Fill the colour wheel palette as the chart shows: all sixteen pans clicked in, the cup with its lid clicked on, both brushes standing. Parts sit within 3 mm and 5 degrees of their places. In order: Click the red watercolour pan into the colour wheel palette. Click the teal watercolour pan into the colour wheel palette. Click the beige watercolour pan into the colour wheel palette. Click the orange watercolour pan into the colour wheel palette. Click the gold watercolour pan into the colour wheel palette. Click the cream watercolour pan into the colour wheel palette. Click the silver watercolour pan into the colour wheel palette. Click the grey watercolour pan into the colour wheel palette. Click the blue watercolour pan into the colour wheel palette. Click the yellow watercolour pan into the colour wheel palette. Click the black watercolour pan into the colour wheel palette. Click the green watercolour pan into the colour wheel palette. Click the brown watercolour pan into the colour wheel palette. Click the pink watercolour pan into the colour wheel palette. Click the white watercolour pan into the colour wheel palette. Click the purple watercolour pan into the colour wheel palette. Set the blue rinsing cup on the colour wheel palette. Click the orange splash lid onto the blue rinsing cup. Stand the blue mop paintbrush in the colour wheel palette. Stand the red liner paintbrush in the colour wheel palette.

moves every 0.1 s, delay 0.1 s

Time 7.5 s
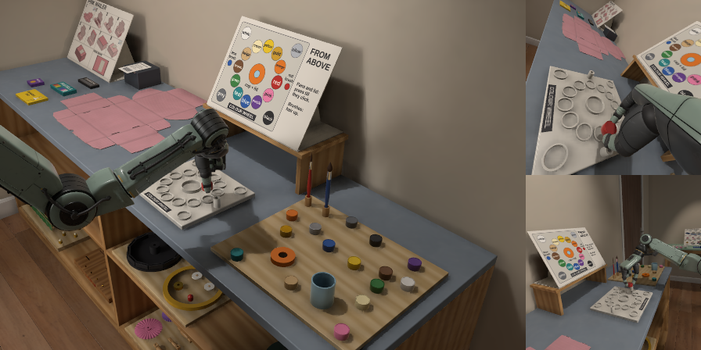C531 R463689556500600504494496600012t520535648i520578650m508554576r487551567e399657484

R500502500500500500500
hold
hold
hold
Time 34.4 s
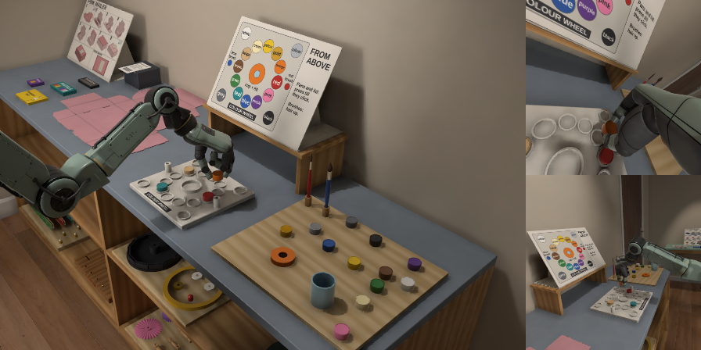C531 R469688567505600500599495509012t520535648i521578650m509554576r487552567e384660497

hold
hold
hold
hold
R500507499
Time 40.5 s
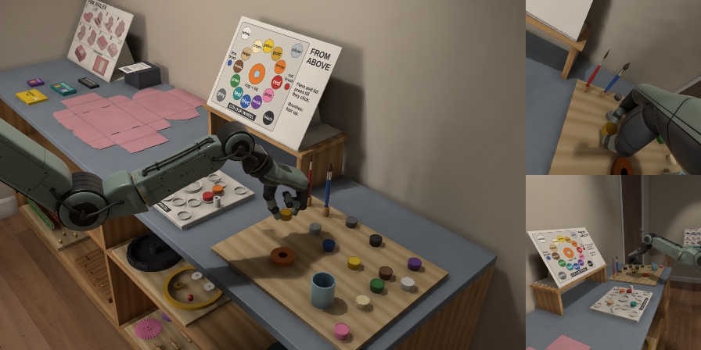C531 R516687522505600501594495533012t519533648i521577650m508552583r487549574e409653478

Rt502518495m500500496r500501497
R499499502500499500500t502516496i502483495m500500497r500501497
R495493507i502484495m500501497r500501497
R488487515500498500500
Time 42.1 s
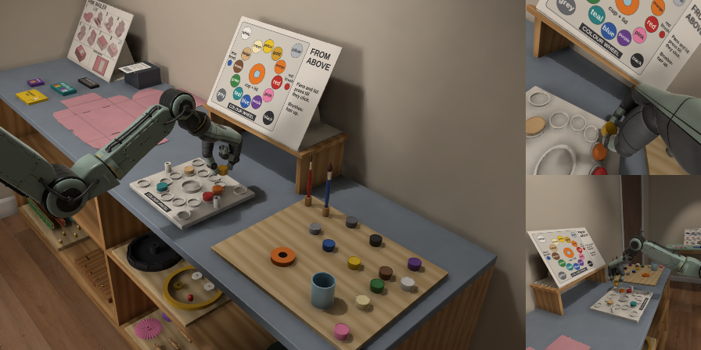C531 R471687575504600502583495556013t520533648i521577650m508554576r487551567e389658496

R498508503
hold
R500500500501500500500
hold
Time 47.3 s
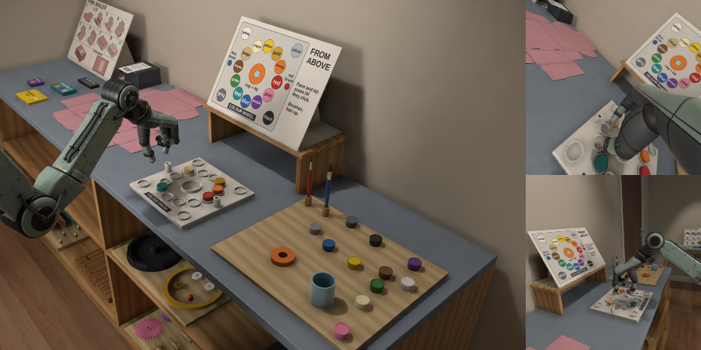C531 R429680580503600503553496585020t519529648i520583650m508552590r487548580e375668489

B518499448
B520499444
B521499440
B522499437
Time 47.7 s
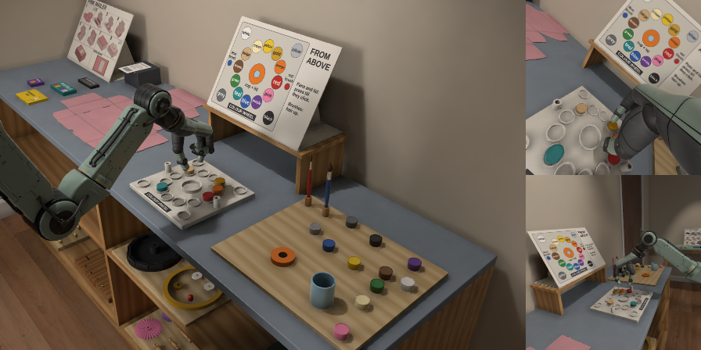C531 R456680569503600503566496575020t519529648i520583650m508552590r487548580e388668488

B522499435
R501500499 B522499434
B523499434
B523499434
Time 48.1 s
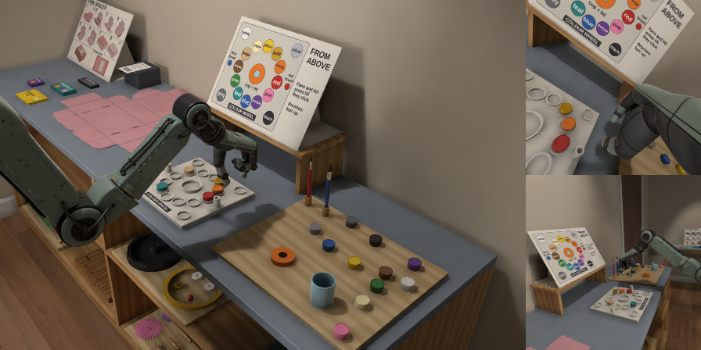C531 R486680549503600502579496561020t519529648i520583650m508552590r487548580e403668483

B522499435
B521499438
R499499500 B520499441
B519499444
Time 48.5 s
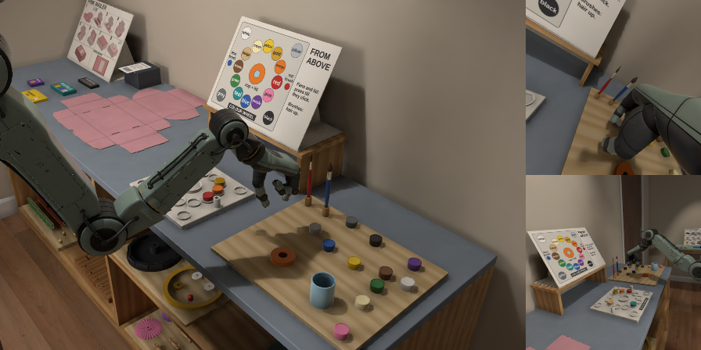C531 R512681524504600502590496544020t519529648i520583650m508552590r487548580e418668476

B518499449
B516499455
B514499461
R499500501 B511499467
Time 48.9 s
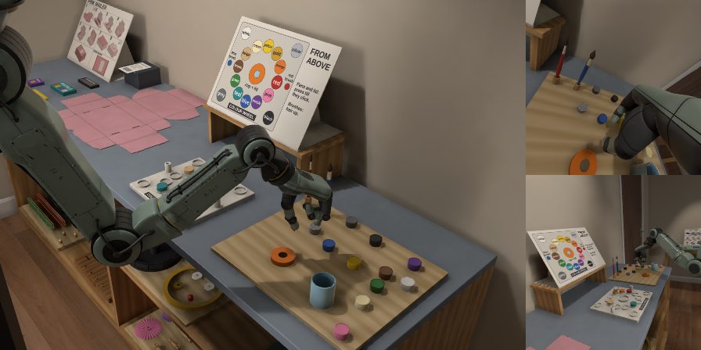C531 R529680500504600501596496529020t519529648i520583650m508552590r487548580e428668468

B509499474
B507500482
B504500489
R500500501
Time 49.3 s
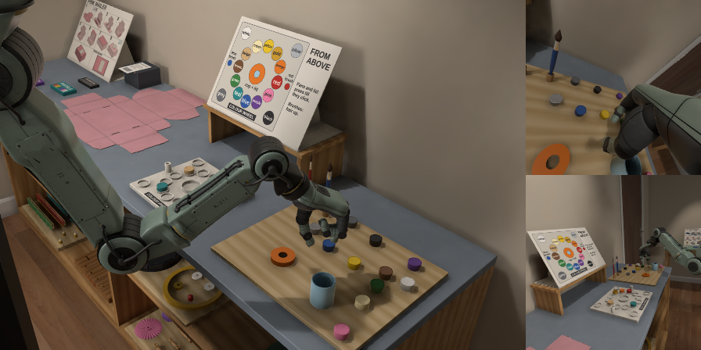C531 R536681487504600501598496521020t519529648i520583650m508552590r487548580e433668463

R499499501
hold
hold
hold
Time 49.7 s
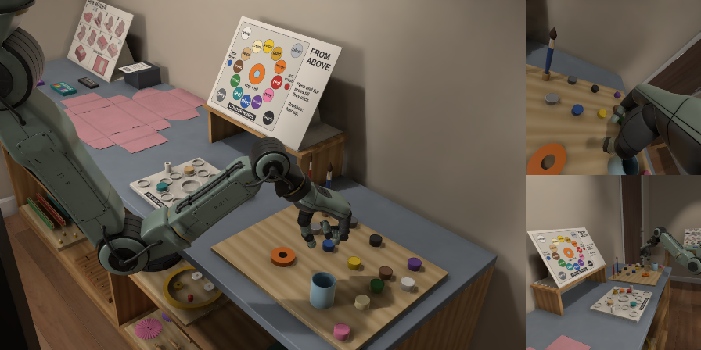C531 R536680486504600501598496520020t519529648i520583650m508552590r487548580e433668462

R505494493t500499501i499501500
R510489485500499500500
R519490475500496500500t500499500
R527496465500495500500
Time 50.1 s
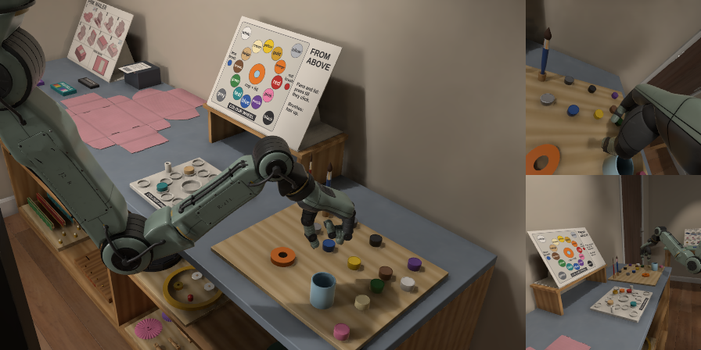C531 R539678483504600501598496521022t519528649i520584650m508552590r487548580e436667462

R532503459500494500500
R531510458500494500500
R523519468500495499500
R514525481500497499500
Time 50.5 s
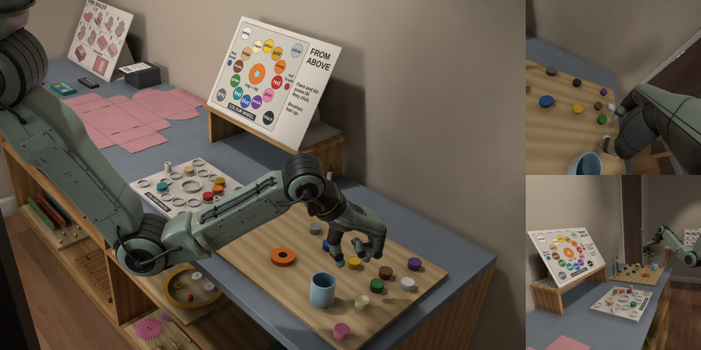C531 R552679466503600501595497530022t519527648i520584650m508552590r487548580e447662454

R506523491500498499500
R503516497
R501509499
R500503500
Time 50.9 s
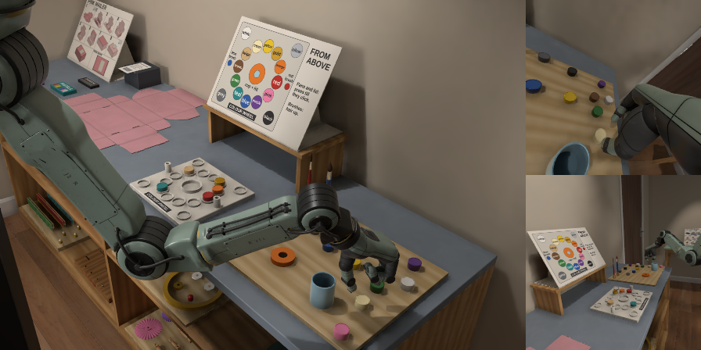C531 R556688461504600502594496533022t519527648i520584650m508552590r487548580e447661452

hold
hold
hold
R499512501499500500500
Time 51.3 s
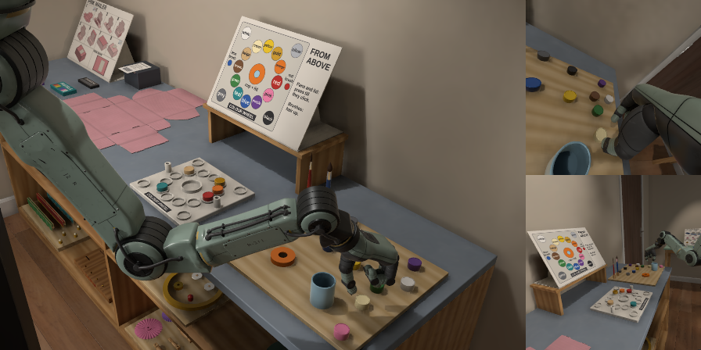C531 R556689461504600501594495533022t519527648i520584650m508552590r487548580e447661452

R499523501
R499525501
R499519500t500502500i500498500
R499512500t501505500i501495500
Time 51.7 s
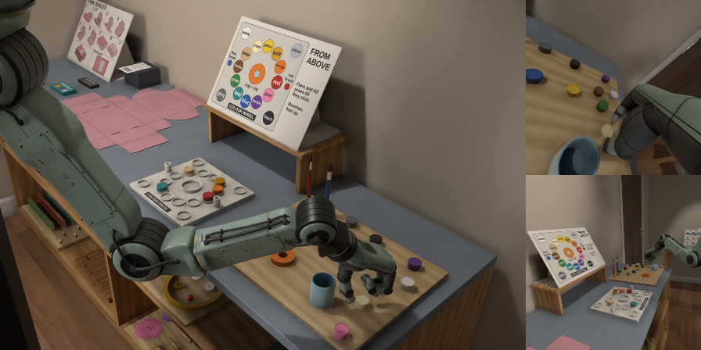C531 R556697461504600501594496533022t519527648i520584650m508552590r487548580e445663452

R500505500i501495500
Rt500504500i500494500
Rt500503500i500495500
R500500500t500499500i500499500
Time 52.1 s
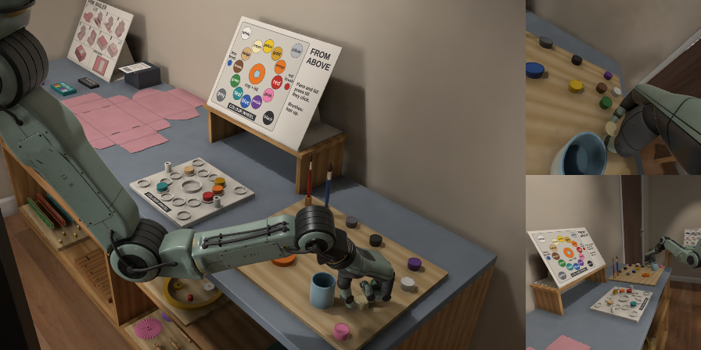C531 R556700461504600501594496533015t520532649i520580650m508552590r487548580e444663452

R500498500t500507499i501492498m500500498r500500499
R500488500t501515496i502485495m501500496r500500496
R501475500t502520494i503481494
R501469500m500500496r500500496
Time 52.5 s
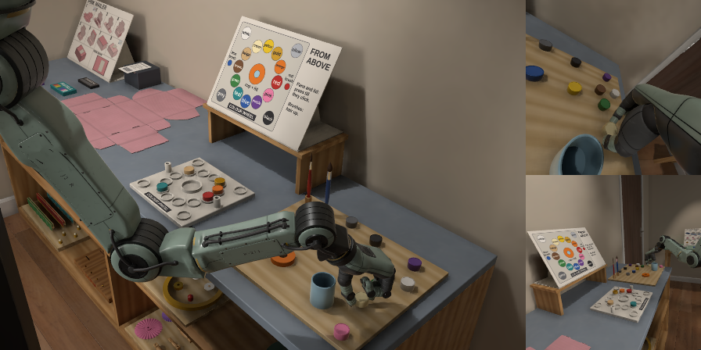C531 R556696461504600501594496533013t519533648i521577650m508553587r487548577e444663452

R501470500t502520494i503481494m500500496r500500497
R501481500m500500496r500500497
R500494500m500500496r500501497
Rm500500496r500501497
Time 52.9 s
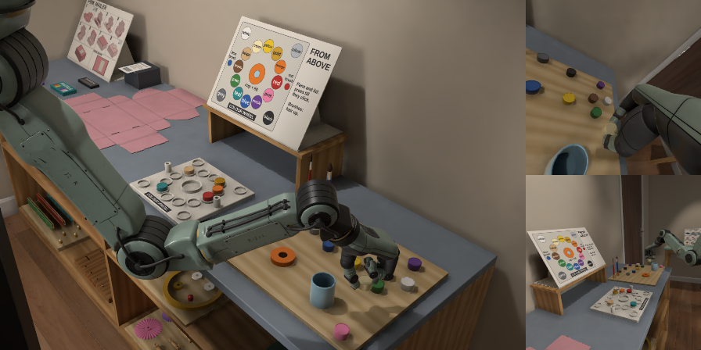C531 R556686461505600501594496533012t520533648i521577650m508553582r487548573e447661452

hold
R500499501m500500497r500501497
R498492507500499500500
R495485517500497500500m500501497r500501498
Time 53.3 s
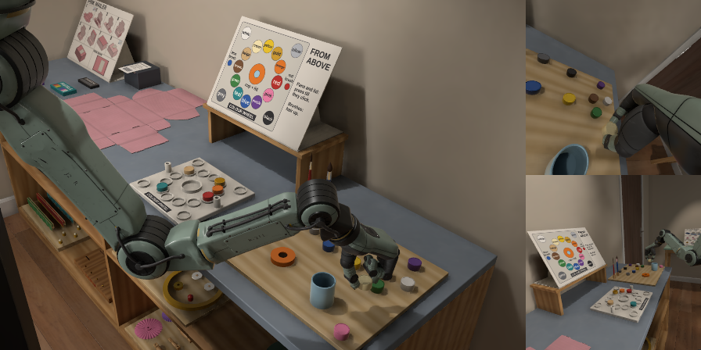C531 R556686461504600501594496533012t520533648i521577650m508553578r487550569e448661452

R490486533500494500500
R484491547500492501500r500502499
R481496555500491501500
R479500558500491500500
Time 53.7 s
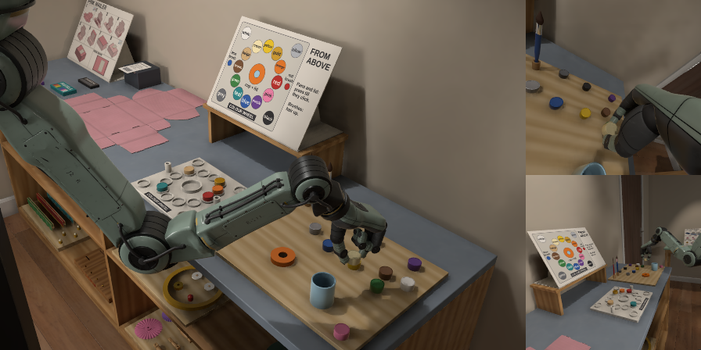C531 R550681478504600501591496542013t519533648i521577650m508554576r487551568e447662457

R476501557501492500500
R472501556501493501500
R468501555501492501500
R465501554501491500500
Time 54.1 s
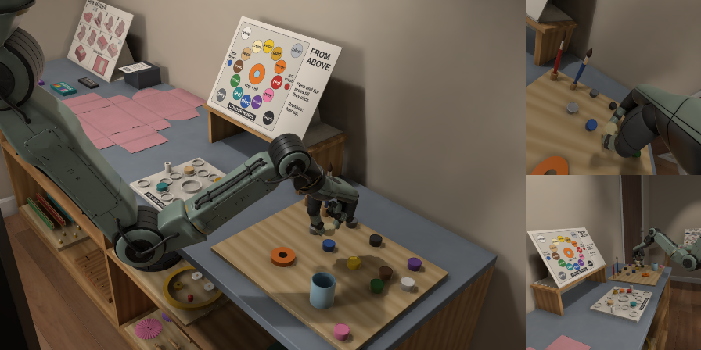C531 R538681503504600501585496553013t519533648i521577650m508554576r487552567e441664465

R464500553500491500500
R462500552500492500500
R460501550501492501500
R458502548501491501500
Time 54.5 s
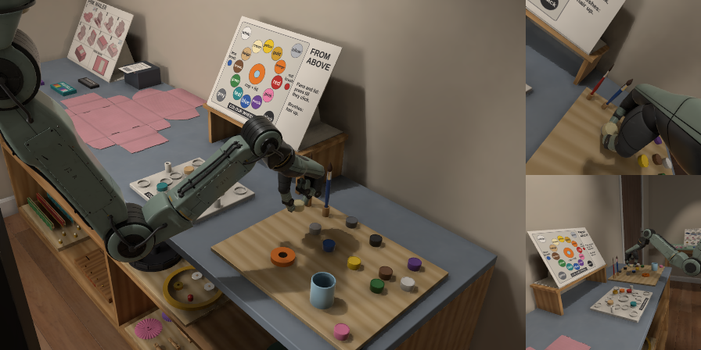C531 R521681526504600501577496563013t519533648i521577650m508554576r487552567e432667472

R458502549501491501500
R458502550501491501500
R459501549501491500500
R460501547501491500500
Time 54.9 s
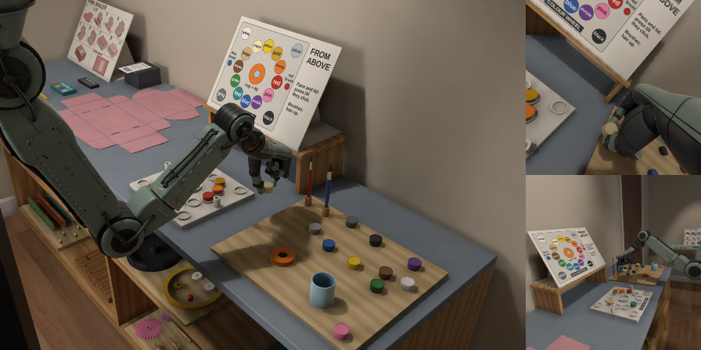C531 R502682548504600502568496573013t519533648i521577650m508554576r487552567e425669477

R458502546500492501500
R456503546500493501500
R456503545501493500500
R455502545501492500500
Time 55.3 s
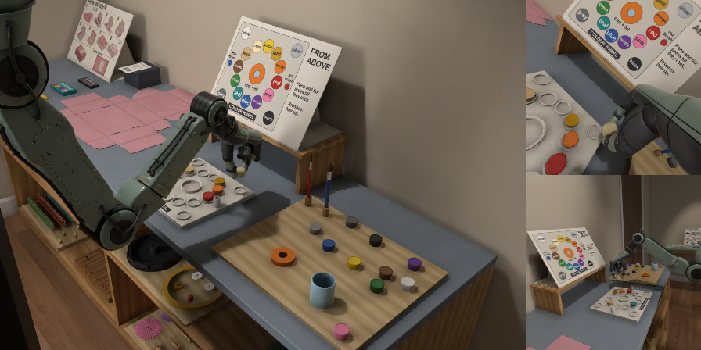C531 R482683568503600502559496581013t519533648i521577650m508554576r487552567e419669483

R455502544501491501500
R456505543501490501500
R463510537501492500500
R471514528501494500500
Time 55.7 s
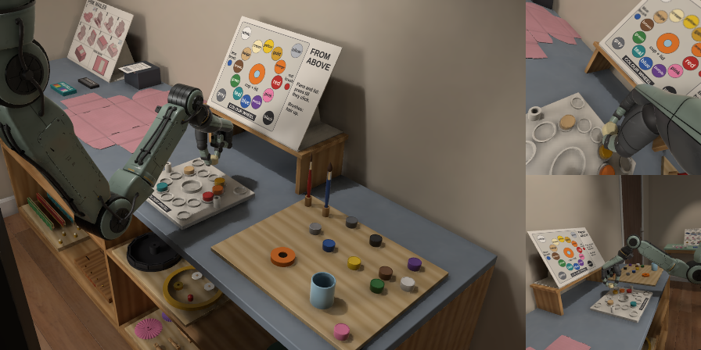C531 R462685587503600503547496588013t519533648i521577650m508554576r487552567e414668489

R482515516501496501500
R493514506
R499508501
hold
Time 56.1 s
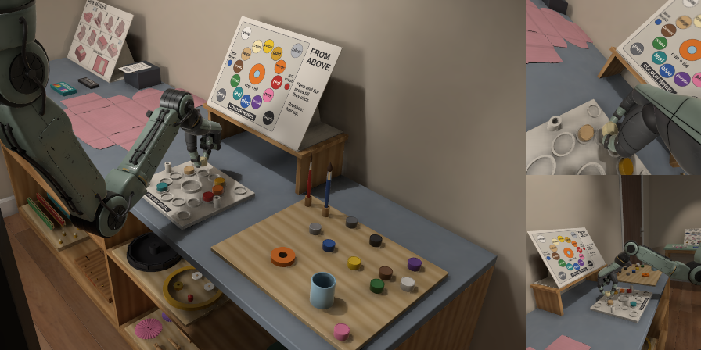C531 R455691593502600503543496590013t519533648i521577650m508554576r487552567e412668491

hold
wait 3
R500500499
hold
R501500499
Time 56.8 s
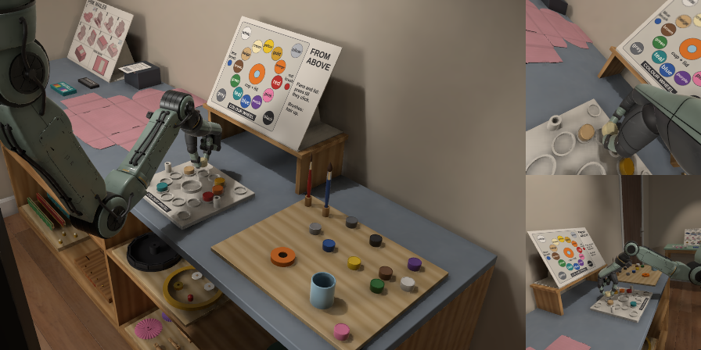C531 R455691593502600504543496590013t519533648i521577650m508554576r487552567e412668490

hold
R500500500
hold
R500501500
R501505500
R501510499
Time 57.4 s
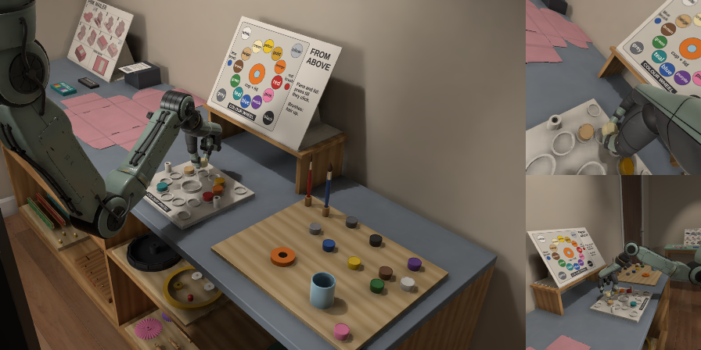C531 R455692593502600504543496590013t519533648i521577650m508554576r487552567e412668490

R501511499
R500510500
R500508500t503520494
R500507500
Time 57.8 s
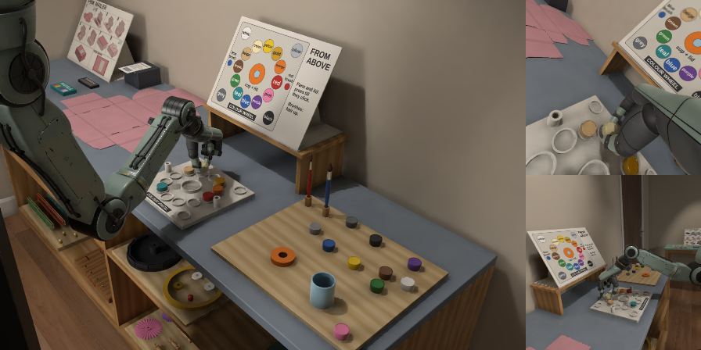C531 R456696592502600504543496590013t519533648i521577650m508554576r487552567e411669489

R500506500
R500506500
R501505500
R501505500
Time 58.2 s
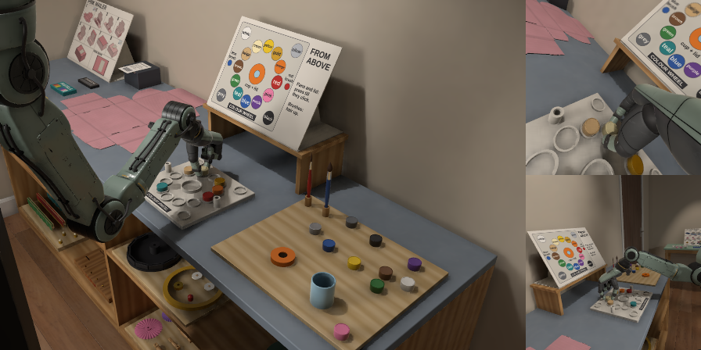C531 R456699593502600504543496590013t520533648i521577650m508554576r487552567e411669488

hold
hold
R501502500t501515496i502486496
R501501500t501505499i501495499
